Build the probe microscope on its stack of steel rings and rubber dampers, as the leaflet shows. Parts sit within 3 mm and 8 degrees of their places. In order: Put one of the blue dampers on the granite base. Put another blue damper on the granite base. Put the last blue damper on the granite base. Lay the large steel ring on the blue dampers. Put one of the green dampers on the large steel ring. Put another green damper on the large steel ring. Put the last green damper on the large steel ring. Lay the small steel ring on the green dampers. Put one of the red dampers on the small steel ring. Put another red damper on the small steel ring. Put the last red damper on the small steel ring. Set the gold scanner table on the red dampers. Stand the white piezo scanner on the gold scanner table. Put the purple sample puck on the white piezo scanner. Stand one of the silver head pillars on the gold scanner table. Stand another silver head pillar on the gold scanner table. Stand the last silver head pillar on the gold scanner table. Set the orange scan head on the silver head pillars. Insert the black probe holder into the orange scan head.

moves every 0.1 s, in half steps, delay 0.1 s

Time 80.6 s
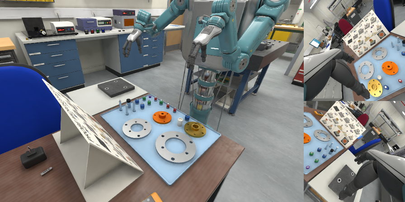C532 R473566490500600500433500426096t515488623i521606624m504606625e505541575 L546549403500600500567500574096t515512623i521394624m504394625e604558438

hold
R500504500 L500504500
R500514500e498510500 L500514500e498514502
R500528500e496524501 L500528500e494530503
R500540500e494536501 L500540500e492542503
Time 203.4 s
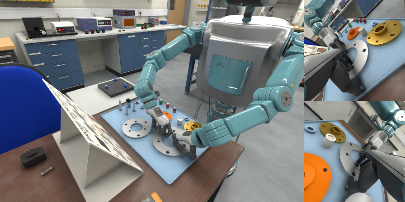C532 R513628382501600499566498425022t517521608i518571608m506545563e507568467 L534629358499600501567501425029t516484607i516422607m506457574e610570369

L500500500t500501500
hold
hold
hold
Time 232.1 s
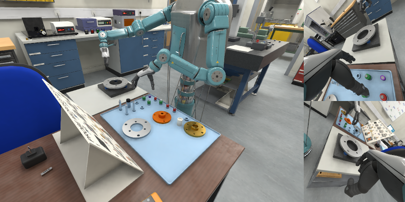C532 R417604537500600501520501402030t516516607i516578607m506544574e474541580 L490605454500600500599500487088t515504624i524402625m506399625e581578437

L503528504500498500500t500487500i500513500m500512500
L503528504t500486500i500513500m500512500
L503530504t500487500i500512500m500512500
L502530502498500500500t500496500i500505500m500512500
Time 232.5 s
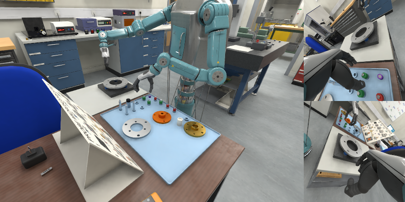C532 R417604537500600501520501402030t516516607i516578607m506544574e474541580 L490611455500600500599500487057t515488624i524418625m506414625e583578438

L502524502t500498500i500505500m500506500
L502520500t500498500i500504500m500505500
Lm500503500
L500504500i500501500
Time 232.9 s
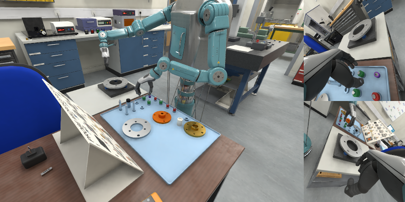C532 R417604537500600501520501402030t516516607i516578607m506544574e474541580 L491616455500600499599500487042t515482624i524425625m506424625e585579439

Lt501489498i500505499m500506498
Lt500498500i500501500m500501500
Lt500501500i500500501
Li500498501
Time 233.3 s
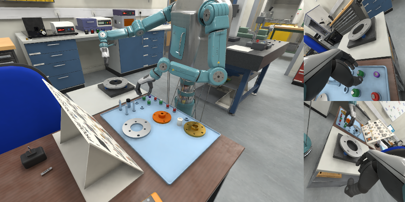C532 R417604537500600501520501402030t516516607i516578607m506544574e474541580 L491617455500600499599500487030t516475624i524429625m506429624e585579439

hold
L498504498
L498510498
L498516498
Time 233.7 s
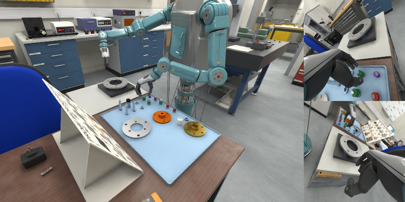C532 R417604537500600501520501402030t516516607i516578607m506544574e474541580 L491617455500600499599500487037t515479624i524427626m506427625e585579439

L498520498
L500520498
L500518500
L502512502
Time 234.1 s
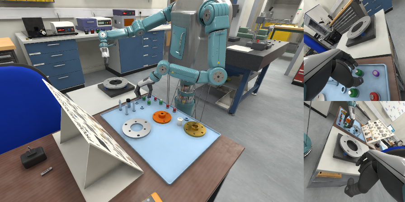C532 R417604537500600501520501402030t516516607i516578607m506544574e474541580 L490621454500600499599500487037t515479624i524427626m506427625e585579440

L500506502
hold
L500500500
Lt500497500i500504499m500502500
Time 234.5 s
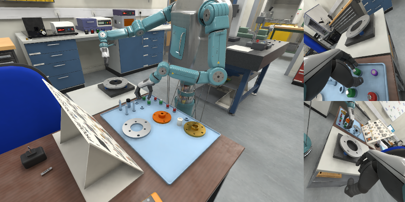C532 R417604537500600501520501402030t516516607i516578607m506544574e474541580 L490622455500600499599500487037t515479624i524427626m506427625e585579440

Lt500495500i500506499m500505500
Li500506500
Lt500496500m500505500
Lt500496500i500504500m500505500
Li500505500m500505500
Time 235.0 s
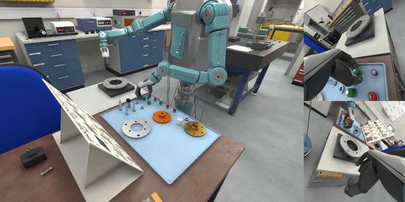C532 R417604537500600501520501402030t516516607i516578607m506544574e474541580 L490622455500600499599500487027t515475624i524433625m506432625e586579440

Lt500496500i500505500m500505500
Lt500496500i500505500m500505500
Lt500496500i500505500m500505500
Lt500496500m500505500
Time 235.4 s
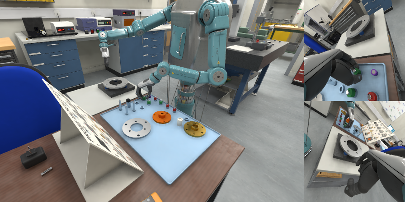C532 R417604537500600501520501402030t516516607i516578607m506544574e474541580 L490622455500600499599500487017t516471624i524438626m506438625e586579440

Lt499500500i500501500m500501500
Lt500493498i499504498m500503498
Lt501486495i499507497m500506496
Lt502482494i498509497m499508496
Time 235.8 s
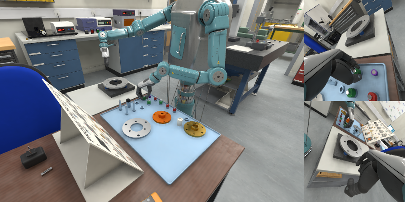C532 R417604537500600501520501402030t516516607i516578607m506544574e474541580 L490622455499600499599500487014t515469624i524440626m506440626e585579440

hold
Li498510497m499509497
L500498500
L500494500
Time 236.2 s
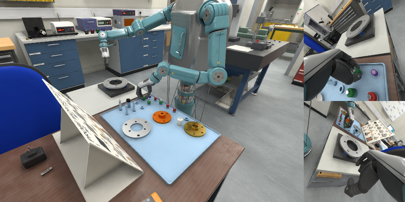C532 R417604537500600501520501402030t516516607i516578607m506544574e474541580 L490622455500600499599500487011t516467624i524440626m506441625e586579440

L500490500
L500484498
L500480498
L500476500
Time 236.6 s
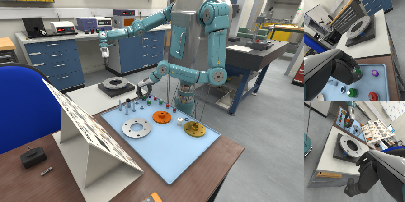C532 R417604537500600501520501402030t516516607i516578607m506544574e474541580 L490621454499600499599500487011t516468624i524441626m506441625e585579440

L494472503e490502503
L490466503
L483462509
L478460513
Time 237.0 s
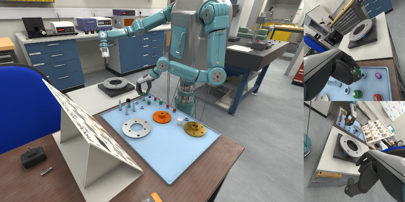C532 R417604537500600501520501402030t516516607i516578607m506544574e474541580 L489615455499600499599500487011t516468624i524441626m506441625e583579440

L469460521
L460464528
L450472534
L443482539
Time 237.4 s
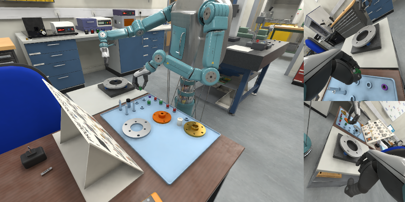C532 R417604537500600501520501402030t516516607i516578607m506544574e474541580 L483607459499600499599500487011t516468624i524441626m506441625e574580442

L437490542
L436496544
L434500546502500500500e431486512
L430500549e427476497
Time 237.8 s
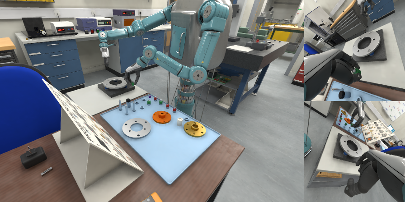C532 R417604537500600501520501402030t516516607i516578607m506544574e474541580 L471604467500600499599500487011t516468624i524441626m506441625e560580448

L430502547e426470491
L432502547e426466495
L432502547e427464501
L432500545e432466516
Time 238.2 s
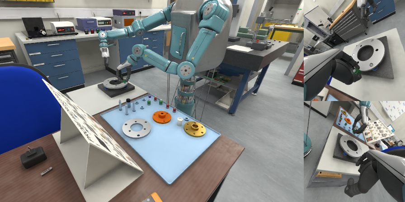C532 R417604537500600501520501402030t516516607i516578607m506544574e474541580 L456605478501600499599499487011t516468624i524441626m506442625e544574447

R500500500 L436500542
L438500544
L440500543
L441500541
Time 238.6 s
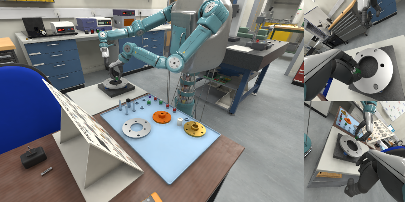C532 R417604537500600501520501402030t516516607i516578607m506544574e474541580 L442605487501600499599499487011t516468624i524441625m506442625e531567453

L447504538e452458531
L454512533e455456523
L459520524e461458522
L465524521e467462525
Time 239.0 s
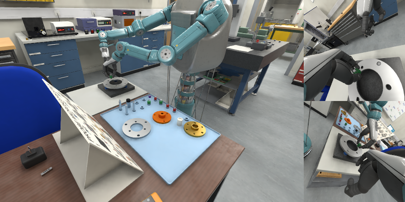C532 R417604537500600501520501402030t516516607i516578607m506544574e474541580 L431606495501600499599499487011t516468624i524441625m506442625e521559461

L476518514e477470520
L489510506t500484494m500507496e489486510
hold
hold
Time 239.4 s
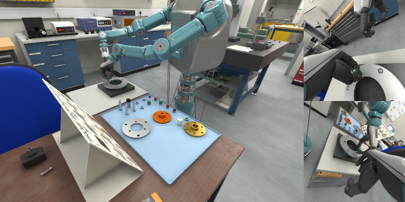C532 R417604537500600501520501402030t516516607i516578607m506544574e474540580 L426610498500600499599500487011t516468624i524441625m506442625e515552465

hold
hold
hold
hold
L500502500e497496494
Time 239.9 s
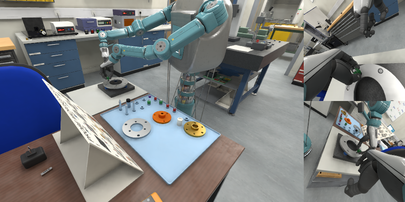C532 R417604537500600501520501402030t516516607i516578607m506544574e474541580 L426610498500600500599500487011t515467623i524441625m506441625e516553465

L500504500e495494493
L500504498e495494493
L500504500e497494494
L500506500t502484495i498510496e497494496
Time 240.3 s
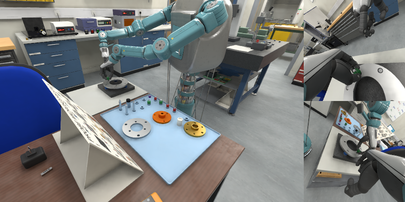C532 R417604537500600501520501402030t516516607i516578607m506544574e474541580 L426610498500600500599500487011t515467623i524441625m506441625e515552464

L500506500e498496498
L500506498e498496498
L500506498e496494499
L500506498e496494499
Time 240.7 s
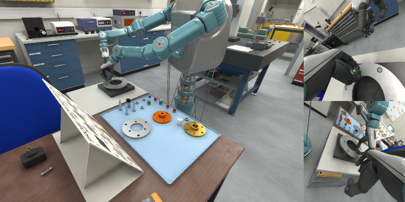C532 R417604537500600501520501402030t516516607i516578607m506544574e474541580 L426612498500600500599500487011t515468624i524441625m506441625e514551463

L500506500e496494499
L500506500e495496497
L500504500e495496497
L500504500
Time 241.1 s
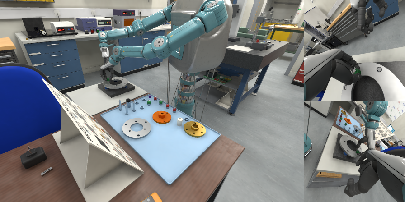C532 R417604537500600501520501402030t516516607i516578607m506544574e474541580 L426613498500600500599500487011t515468624i524442625m506441625e513549463

hold
hold
Lt502487497i498507498m500505498
Lt501496499i499502499m500502499
Lt500501500i500499500m500499500
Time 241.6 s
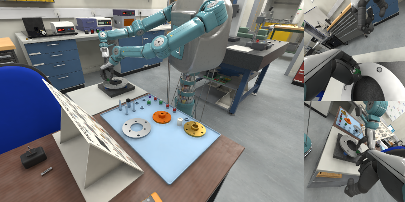C532 R417604537500600501520501402030t516516607i516578607m506544574e474541580 L426613498500600500599500487011t515468624i524442625m506442624e513549462

Li500499500
Lt500502500i500498500m500498500
L502504500t500502500i500497500m500497500
Lt500505500i500491500m500492500
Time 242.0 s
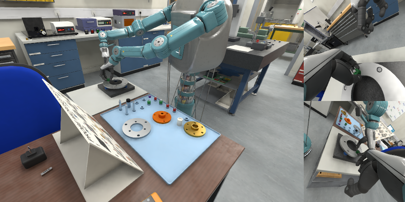C532 R417604537500600501520501402030t516516607i516578607m506544574e474541580 L426613498500600500599500487015t515471624i523440625m506440625e513549462

Lt500510500i500486500m500487500
Lt500507500i500483500m501490500
Li500485500
Li500490500m501497501
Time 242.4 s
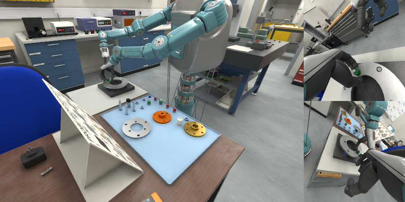C532 R417604537500600501520501402030t516516607i516578607m506544574e474541580 L426613498500600500599500487036t514479624i523427624m506428624e513549462

Li500498501m500497501
Li500504501m500497502
Li500506501m500497502
Lm500496502
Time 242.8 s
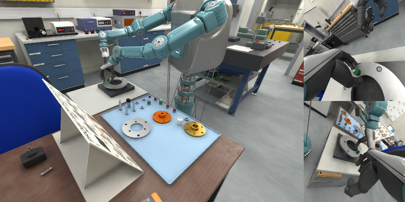C532 R417604537500600501520501402030t516516607i516578607m506544574e474541580 L426613498500600500599500487038t514479624i523423625m506428625e513549462

hold
Li500501500
hold
L500500500m501495502
L500496500
L500490498t501500500e494490489
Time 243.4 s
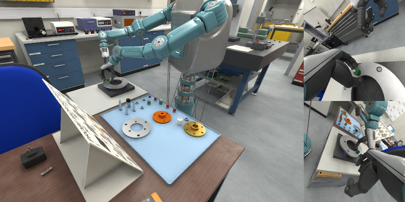C532 R417604537500600501520501402030t516516607i516578607m506544574e474541580 L426613498500600499599500487038t514479624i523426626m506426626e513549462

L500482498m500498500e494486485
L498474500m500502499e491484483
L500470502m499503499e491482481
L508474497e496486470
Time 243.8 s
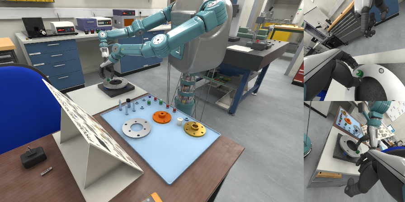C532 R417604537500600501520501402030t516516607i516578607m506544574e474541580 L426609497500600500599500487038t515479624i523426626m507425626e512547459

L520478485
L535486475
L542488469
L548492467
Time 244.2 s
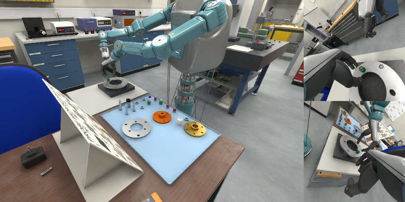C532 R417604537500600501520501402030t516516607i516578607m506544574e474541580 L431604494500600499599500487038t515479624i523426626m506426626e513546450

L549496464
L553500460
L556502457
L560502453
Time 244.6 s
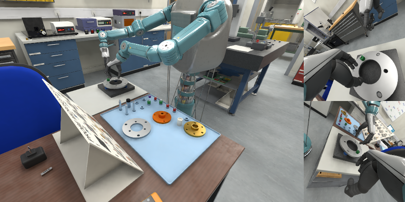C532 R417604537500600501520501402030t516516607i516578607m506544574e474541580 L441604486500600500599500487038t515479624i523426626m506426626e520549437

L563502450
L565502448
L567502447
L569504447
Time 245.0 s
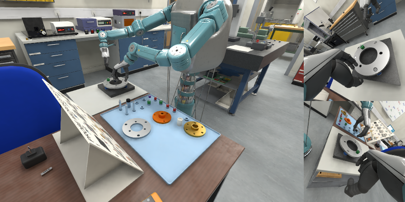C532 R417604537500600501520501402030t516516607i516578607m506544574e474541580 L455604475499600500599500487038t515479624i523426626m506426626e531551424

L569504447
L569504447
L571504447
L571504449
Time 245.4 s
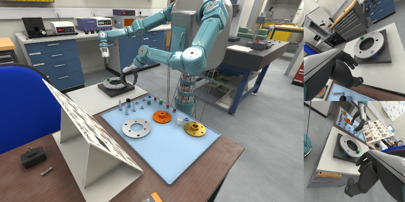C532 R417604537500600501520501402030t516516607i516578607m506544574e474541580 L469604464499600500599501487038t515479624i523426626m506426626e545550412

L569504449
L566506452500502498500
L562508452
L556516455
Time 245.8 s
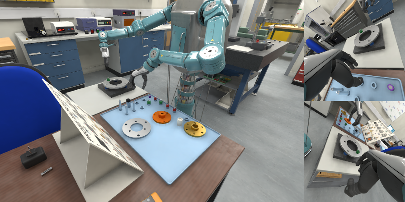C532 R417604537500600501520501402030t516516607i516578607m506544574e474541580 L484606454500600499599500487038t515479624i523426626m506426626e560546403

L551524460
L546530467
L540532472
L533534475
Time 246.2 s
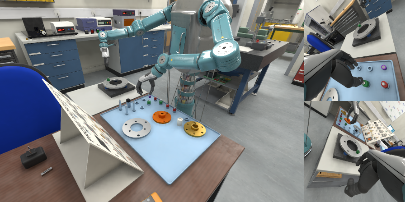C532 R417604537500600501520501402030t516516607i516578607m506544574e474541580 L494610446500600499599500486037t515479624i523426626m506426626e572541399

L525534480
L516526487
L507514495
hold
